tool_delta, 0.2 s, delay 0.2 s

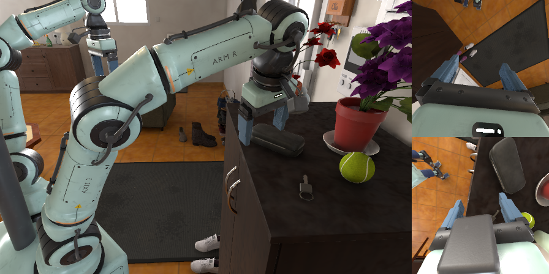R 126 248 487, 4 96 28, 88 -17 45, 83. L -333 229 839, 0 100 0, -74 0 67, 94. Camera 347, 0 48 88, 100 -1 0

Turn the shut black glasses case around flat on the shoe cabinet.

R530579538493507461500 L500500500
